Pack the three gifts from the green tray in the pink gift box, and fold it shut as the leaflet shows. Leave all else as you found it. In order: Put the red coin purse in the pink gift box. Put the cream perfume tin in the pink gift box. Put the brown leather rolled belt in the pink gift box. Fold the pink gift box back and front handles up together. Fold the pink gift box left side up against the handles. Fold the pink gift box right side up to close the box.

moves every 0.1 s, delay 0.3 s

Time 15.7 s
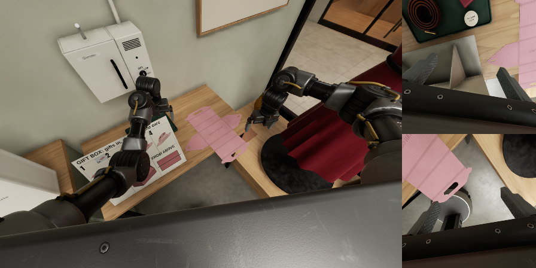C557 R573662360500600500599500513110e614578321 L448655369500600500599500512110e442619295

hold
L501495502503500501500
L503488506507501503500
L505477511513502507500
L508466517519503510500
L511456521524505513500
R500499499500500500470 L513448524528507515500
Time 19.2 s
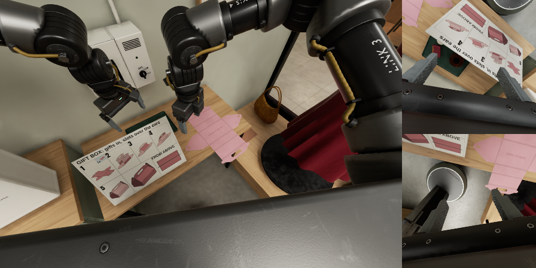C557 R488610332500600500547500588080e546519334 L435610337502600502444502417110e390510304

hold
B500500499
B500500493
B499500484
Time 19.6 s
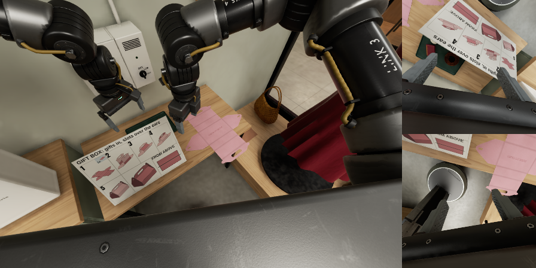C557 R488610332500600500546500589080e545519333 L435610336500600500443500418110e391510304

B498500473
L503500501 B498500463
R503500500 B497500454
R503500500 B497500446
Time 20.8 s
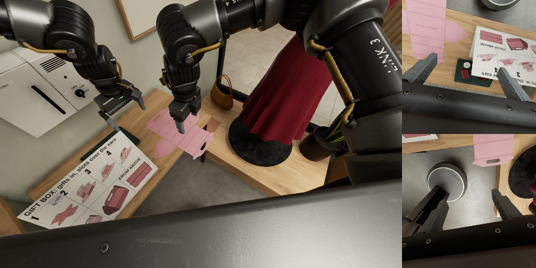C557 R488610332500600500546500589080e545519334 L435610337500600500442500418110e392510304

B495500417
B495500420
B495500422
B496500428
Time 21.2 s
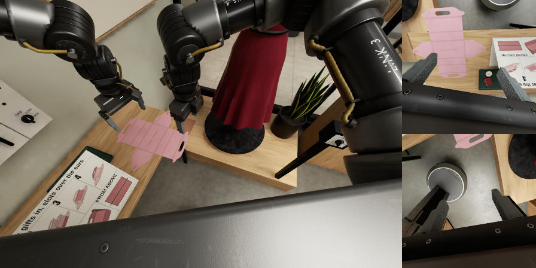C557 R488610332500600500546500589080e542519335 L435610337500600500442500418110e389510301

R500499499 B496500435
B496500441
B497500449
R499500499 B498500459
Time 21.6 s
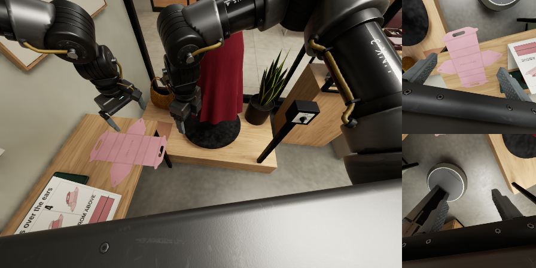C557 R488610332500600500546500589080e545519334 L435610337500600500442500418110e392510304

R498500499 L498500499 B498500468
B498500478
B499500487
R498500500 L498499499500499500500
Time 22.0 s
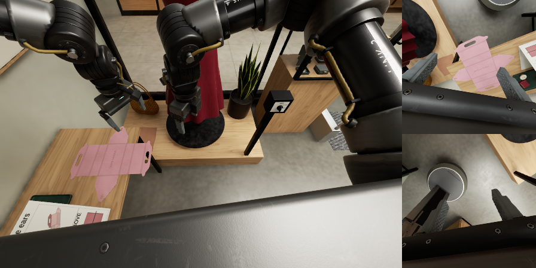C557 R488610332500600500546500589080e545519334 L435610337500600500442500418110e391510304

hold
R499500500
hold
hold
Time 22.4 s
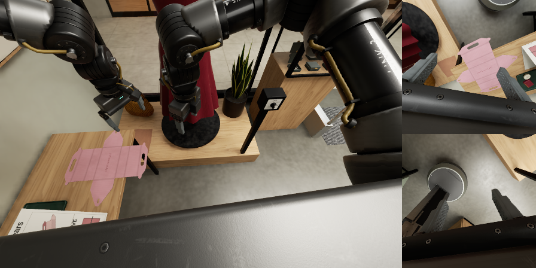C557 R488610332500600500546500589080e545519334 L435610337500600500443500418110e392510304

hold
B502500500
B509500500
B520500500
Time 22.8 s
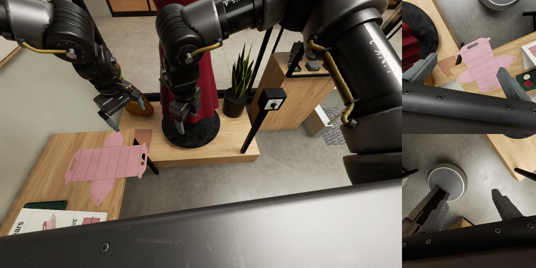C557 R488610332500600500546500589080e545519334 L435610337500600500443500418110e391510304

B531500501
B542500501
B550500501
B557500501
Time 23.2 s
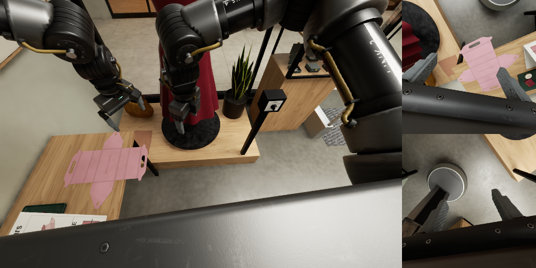C557 R488610332500600501546499589080e545519336 L435609337500600501443500418110e391510306

B560500501
B564500501
B565500501
B562500500
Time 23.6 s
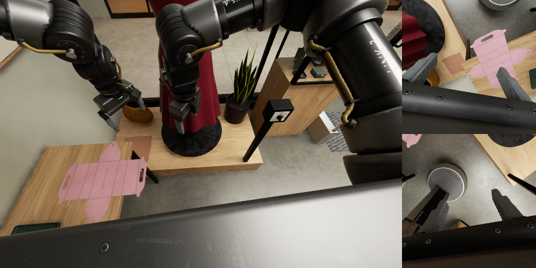C557 R488610332500600500546500589080e545519330 L435610337500600500443500418110e392510301

B558500500
B553500500
B544500500
B534500500
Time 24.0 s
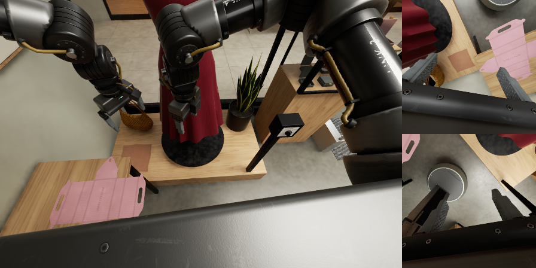C558 R488610332500600500546500589080e545519333 L435610336500600500443500418110e392510303

B524500500
B513500500
B505500502
B501500509
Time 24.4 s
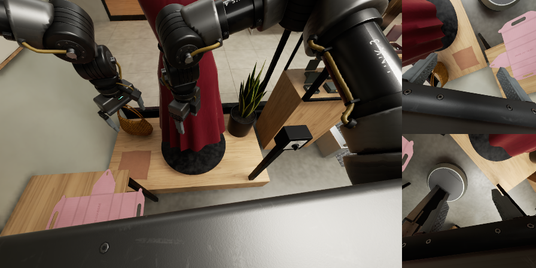C558 R488611331500600499546500589080e545519332 L435610336500600499443500418110e392510303

B501500520
B502500532
L497501501 B504500542
R497501501 L497501501 B505500552
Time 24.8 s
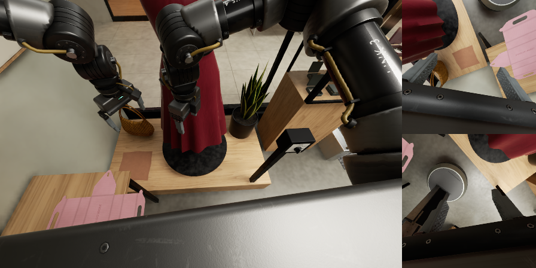C557 R488610332500600500546500589080e544519334 L435610337500600500443500418110e391510305

B506501561
B506501567
R499499498 L499499497 B506501572
B507501578
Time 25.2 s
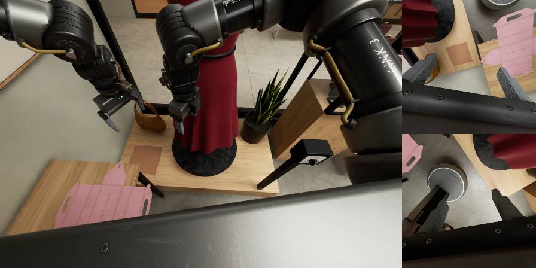C558 R487611332500600500546500589080e545519333 L435610336500600500443500418110e391510303

B508501581
B508501583
L499500501 B507501583
B507501582
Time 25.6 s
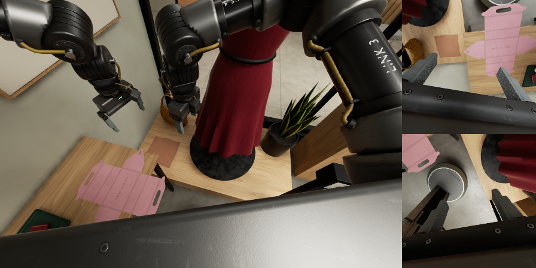C557 R487610332500600500546500589080e545519334 L434610336500600500443500418110e391510304

B507501578
B507501575
B507501568
L502500500 B506501562
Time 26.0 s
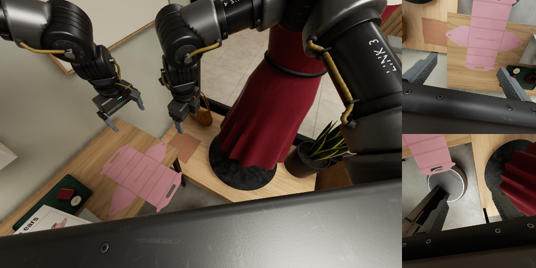C557 R487610332500600500546500589080e545519333 L434610336500600500443500418110e391510303

B505501553
B504501543
B503500534
R502499499 L502499500 B502500524
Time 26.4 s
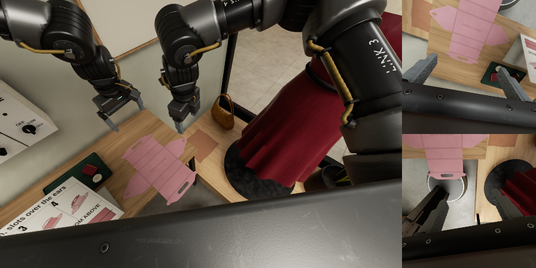C557 R488610332500600500546500589080e547519332 L435610336500600500443500418110e393510305

B501500514
R503500500 L503500500
R502500501
hold
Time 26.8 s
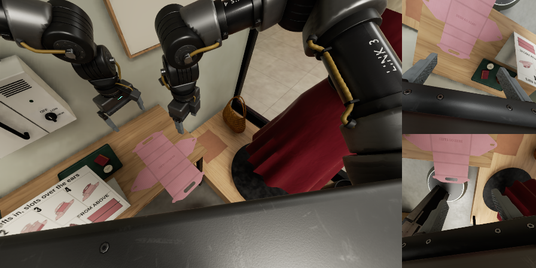C557 R488610332500600500546500589080e545519334 L435610337500600500443500418110e392510304

hold
hold
hold
R500501500 L500501500
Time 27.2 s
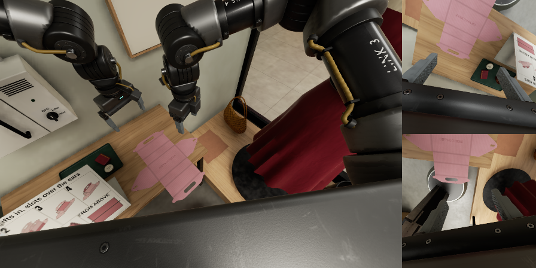C557 R488610332500600500546500589080e545519334 L435610337500600500443500418110e391510304

R501505500e500505500 L501504500e500505500
R501510500e500510500 L501510500e500510500
R500515500e500515500 L500515500e500515499
R500519500e500520500 L500520500e500520500
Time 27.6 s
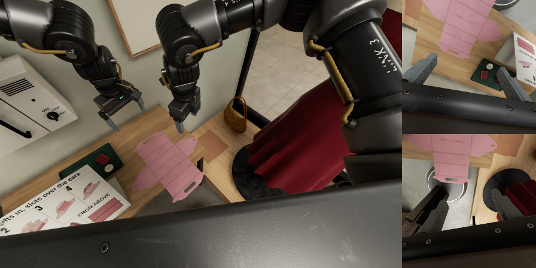C557 R488610332500600500546500589080e545519334 L435610337500600500443500418110e392510304

R500524500e500524501 L499524500e500524501
R500527500e499525501 L500527500e500525502
R500525500e499524501 L500525500e500524501
R500523500e500523500 L501523500e500523501
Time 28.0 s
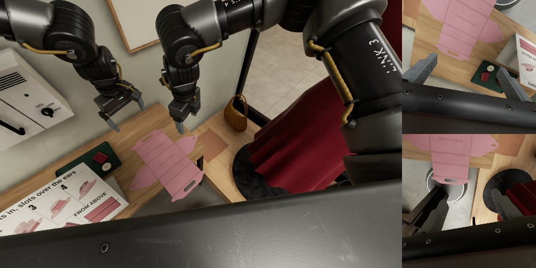C557 R488611332500600500546500589080e545519334 L435611337500600500443500418110e392509304

R500520500e500521500 L500520500e500521499
R500523499e500523500 L500522499e500522500
R500521499e500521500 L500521499e500521500
R500520500e500520500 L500521499e500521500
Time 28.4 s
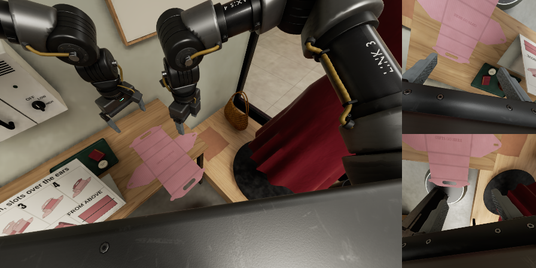C557 R488612332500600500546500589080e545521334 L435612337500600500443500418110e392511305

R500520501e500520500 L500521500e500521500
R500521500e500521500 L500520500e500521500
R500520499e500521500 L500519500e500520500
R500519499e500520500 L500519500e500520499
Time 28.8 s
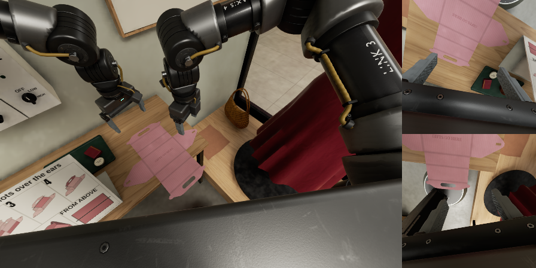C557 R488612332500600500546500589080e545519334 L435612336500600500443500418110e392510305

R501520500e500520500 L500520500e500521500
R501521500e500521500 L500521500e500521500
R500522500e500522500 L500522500e500521500
R500521500e500521500 L500521500e500521500
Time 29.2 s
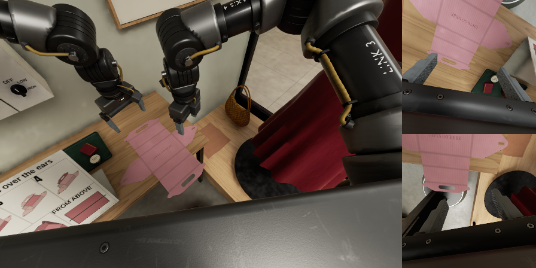C557 R488612332500600500546500589080e545520334 L435612337500600500443500418110e391511305

R500521500e500521500 L501521499e500521500
R500520500e500521500 L501521499e500521500
R500521500e500521500 L500521500e500521500
R500520500e500520500 L500520500e500520500
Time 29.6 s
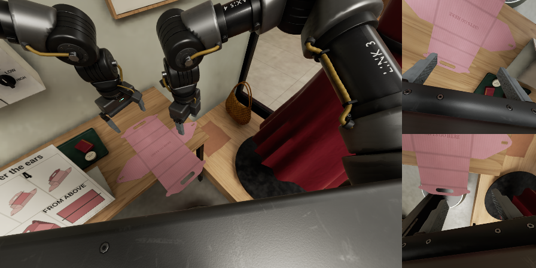C557 R488612332500600500546500589080e545521334 L435612337500600500443500418110e391511305

R500519500e500519500 L500519500e500519499
R500515500e501517499 L500515500e500517498
R500510499e501512498 L500510500e500513497
R500505499
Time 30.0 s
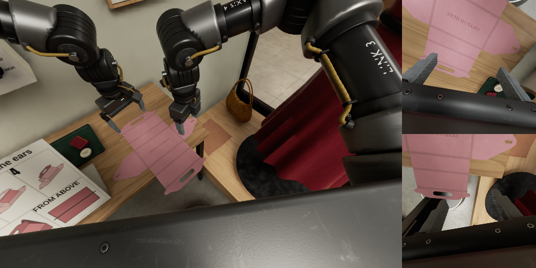C557 R488612332500600500546500589080e545519334 L435612337500600500443500418110e392510305

hold
hold
hold
L500501500
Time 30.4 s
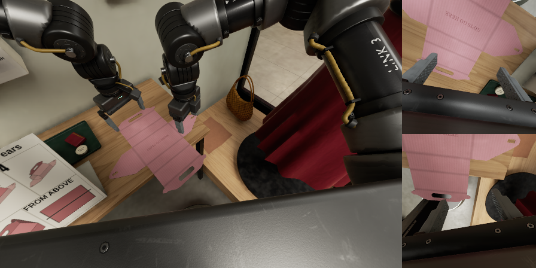C557 R488610332500600500546500589080e545519334 L435609337500600500443500418110e392510304

R501501501 L499501500500500500464
R506500507500494500500 L492503500501500501500
R512500515500485500500 L481507500501499502500e487508497
R519501524500476500500 L466513500502498503500e476517494
R523504530500470500500 L455519500503497505500e469523491
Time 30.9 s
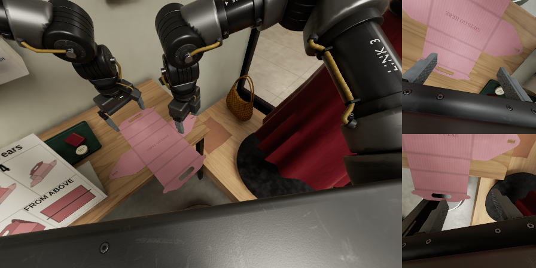C557 R488610332500600500546500589080e546519334 L435610337500600500443500418105e391510304

R525506534500467500500 L447522500503497506500e467527488
R527508535500465500500 L444522500503497506500
R526510534500466500500 L444519501504496506500
R526512534501466500500 L444517501504496506500
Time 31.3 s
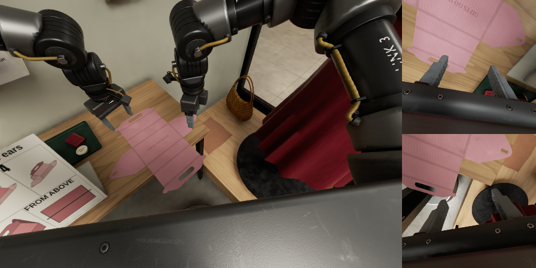C557 R496611343500600500511500599080e553518335 L419616337495600503445500416074e379519300

R526515534501466500500 L443518501504497506500e473522482
R524515533500467500500 L445519501503497507500
R520513528500473500500 L446520502504497507500
R516510522501479500500 L446520503504497506500e479525482
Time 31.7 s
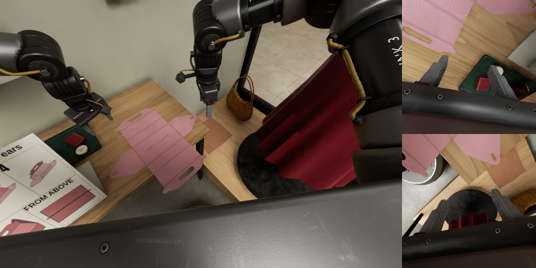C557 R507615357500600500463500593080e559519336 L396624337486599507450500414074e367526293

R510506513501488500500 L447519502504497506500
R504502505501495500500 L448518500504497506500e482525482
L457515499503497505500
L467511498502498504500
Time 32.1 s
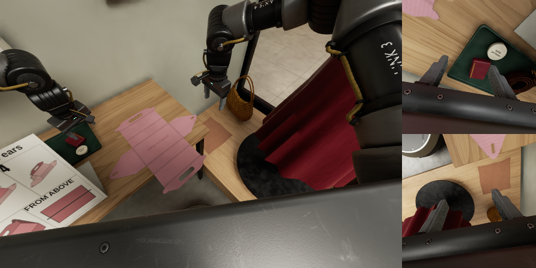C557 R515621368500600500432500573080e561522336 L371633338476596512454499411074e359536286

L483505500
L495501501501499501500
hold
hold
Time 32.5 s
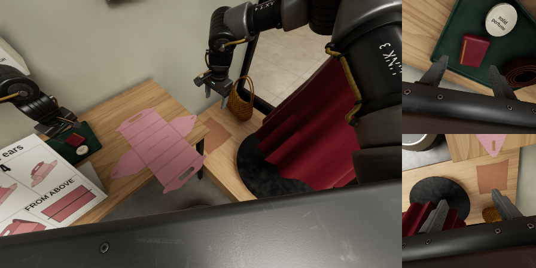C557 R515621368500600501431500572080e561522336 L357638338471595513457500410074e355542281

L500506499
L501512499
L502519498e499516500
L502523498
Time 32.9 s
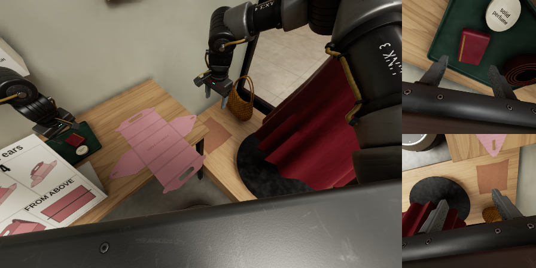C557 R515621368500600501431500573080e561522336 L356639338471595514457500410074e355542281

L501521498500499500500
L501514500
L501507500
L501502500
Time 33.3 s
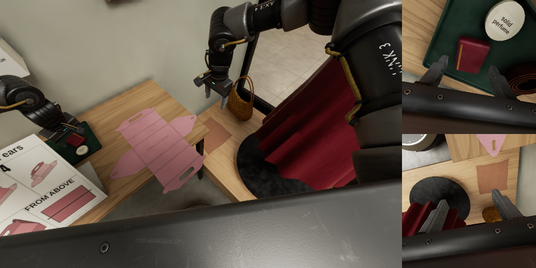C557 R515621368500600501431500573080e561522336 L357648337470595513458500409074e355549282

hold
L500500500500500500470
L500500500
hold
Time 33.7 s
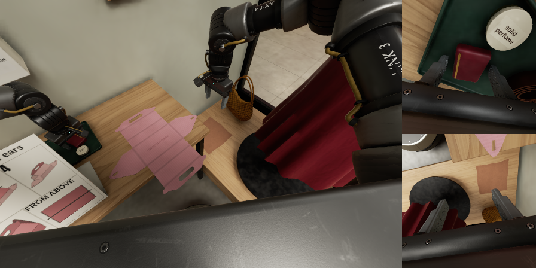C557 R515621368500600501431500573080e561522336 L357650337470595513458500409074e355550283

hold
hold
hold
hold
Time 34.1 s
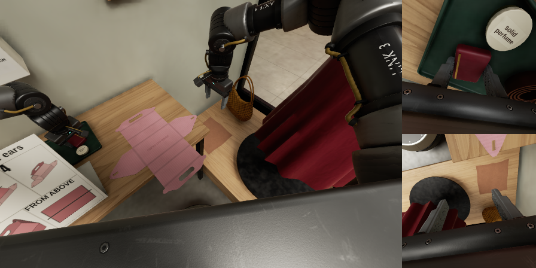C557 R515621368500600501431500573080e561522336 L357650337470595513458500409051e355550283

L500499500501500500490
hold
L500500500500500500500
hold
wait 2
